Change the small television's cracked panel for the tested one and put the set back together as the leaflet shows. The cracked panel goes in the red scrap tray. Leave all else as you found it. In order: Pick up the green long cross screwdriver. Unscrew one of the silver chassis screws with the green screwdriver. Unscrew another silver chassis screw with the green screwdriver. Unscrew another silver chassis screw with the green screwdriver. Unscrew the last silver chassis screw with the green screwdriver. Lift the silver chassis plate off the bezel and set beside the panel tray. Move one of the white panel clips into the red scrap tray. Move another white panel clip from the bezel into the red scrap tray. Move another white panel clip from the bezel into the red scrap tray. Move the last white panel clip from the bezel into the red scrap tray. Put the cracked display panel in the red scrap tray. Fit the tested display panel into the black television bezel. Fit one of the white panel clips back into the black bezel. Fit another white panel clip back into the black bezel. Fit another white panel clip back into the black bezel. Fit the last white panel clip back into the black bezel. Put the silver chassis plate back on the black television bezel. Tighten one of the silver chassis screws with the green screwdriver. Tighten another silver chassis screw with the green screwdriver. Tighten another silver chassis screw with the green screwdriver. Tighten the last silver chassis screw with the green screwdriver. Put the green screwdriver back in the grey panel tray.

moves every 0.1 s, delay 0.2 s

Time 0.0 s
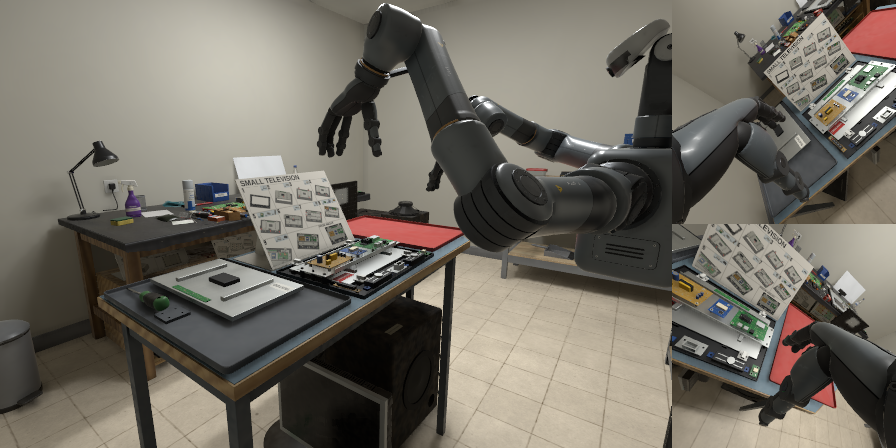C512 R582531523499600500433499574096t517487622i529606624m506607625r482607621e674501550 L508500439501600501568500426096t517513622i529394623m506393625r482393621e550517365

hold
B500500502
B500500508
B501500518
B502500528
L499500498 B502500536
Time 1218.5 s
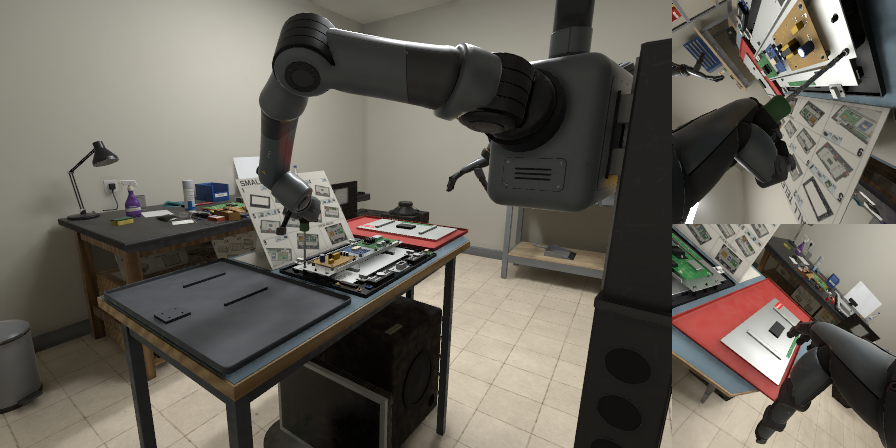C512 R624543594499600500417499556096t517474616i531621614m506622615r480622611e693459516 L467546508448522582416470455000t523465594i525456567m506460566r487462560e487464399

L509502502500519500500
L510502501501519500500
L510502499501519500500
L510502499501519500500
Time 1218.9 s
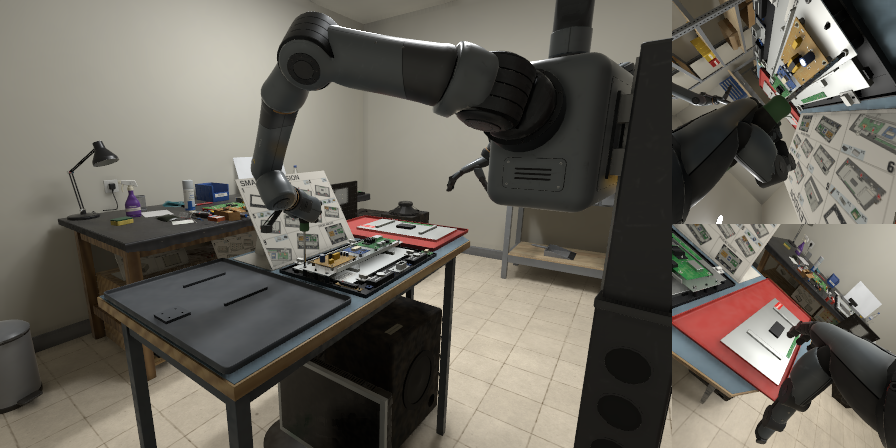C512 R624543594499600500417499556096t517474616i531621614m506622615r480622611e693459516 L472546510474523594407469481000t523465594i525456567m506460566r487462560e489461408

L509502499501519500500
L509502498501520500500
L510502497501520499500
L509502497501519499500
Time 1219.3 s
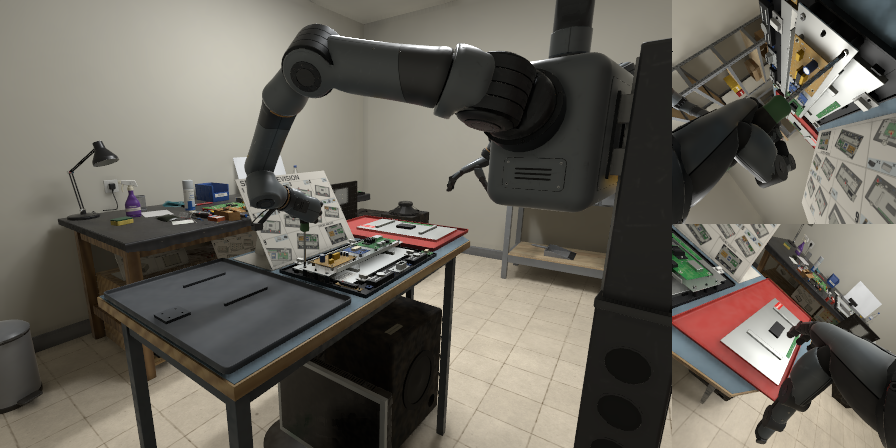C512 R624543594499600500417499556096t517474616i531621614m506622615r480622611e693459516 L477546510501523597405469508000t523465594i525456567m506460566r487462560e489464415

L508502496501519500500
L508502496501520500500
L508501496501520499500
L507502495501519499500
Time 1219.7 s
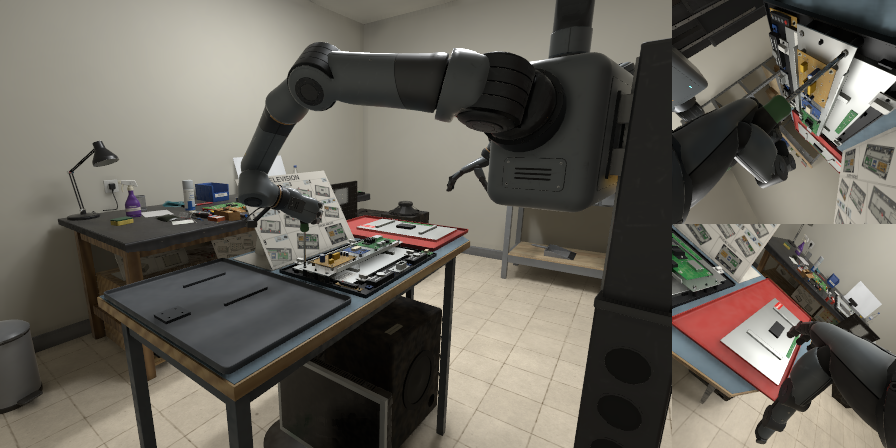C512 R624543594499600500417499556096t517474616i531621614m506622615r480622611e693459516 L482546509529523593412469535000t523465594i525456567m506460566r487462560e491469423

L507502494501518499500
L505502496501512499500
hold
L500502499502501499500
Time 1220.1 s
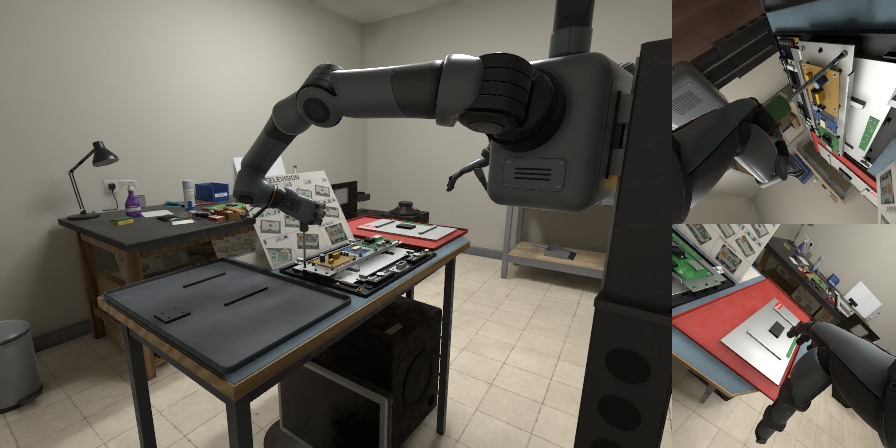C512 R624543594499600500417499556096t517474616i531621614m506622615r480622611e693459516 L486546507554524581425470559000t523465594i525456567m506460566r487462559e494476432

hold
L500502499
hold
L500502500501500499500
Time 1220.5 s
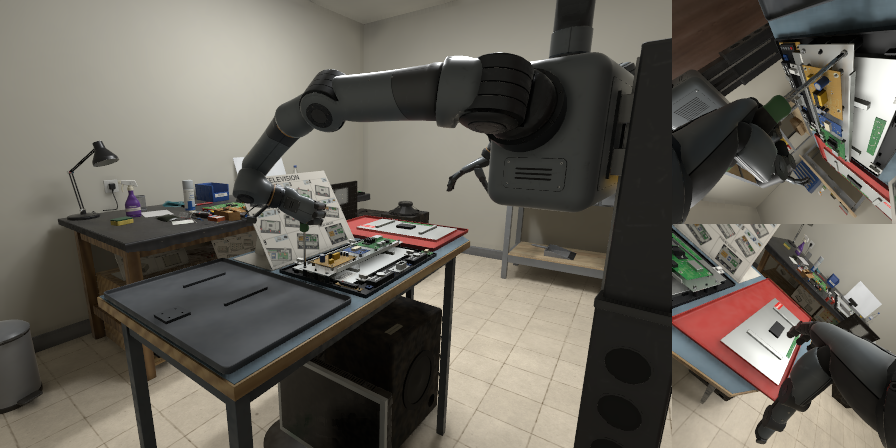C512 R625543594499600500417499556096t517474616i531621614m506622615r480622611e693459516 L487546506557523578428469562000t523465594i525456567m506460566r487462560e494477433

L499499501500499498500
L499497502500498498500
L499494502501498498500m500500498r500501500
L499492501501497499500r500501499
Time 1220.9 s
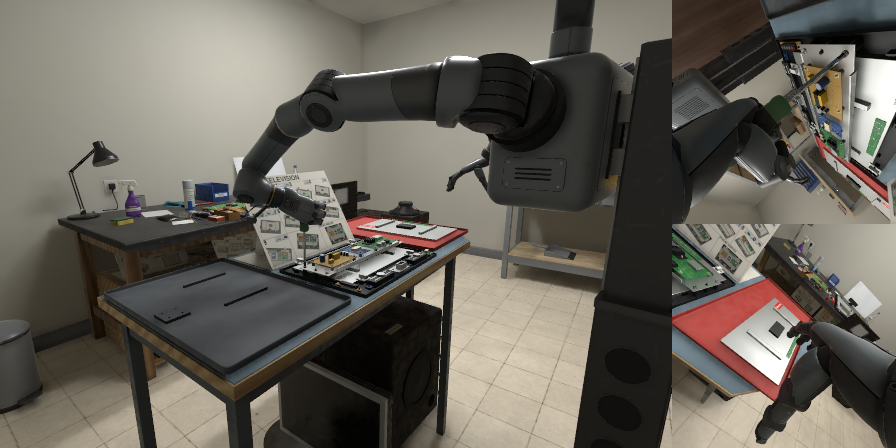C512 R624543594499600500417499556096t517474616i531621614m506622615r480622611e693459516 L487546506557524579427471562000t523465594i525456567m506460566r487462560e494477433

L497494502500491500500m500499497
L494497504500485500500m500498495r500501498
L493498504500482500500r500500498
L492499504500482500500m500498494
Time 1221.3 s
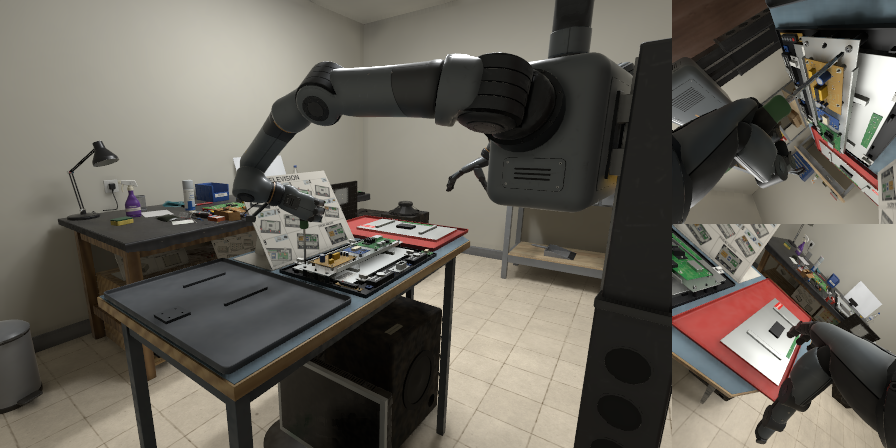C512 R624543594499600500417499556096t517474616i531621614m506622615r480622611e693459516 L485544508549523584421471553000t523465594i525456567m506460566r487463560e493474430

L492499503500482500500
L493499502500482500500
L493500502500481501500
L493500502500481501500
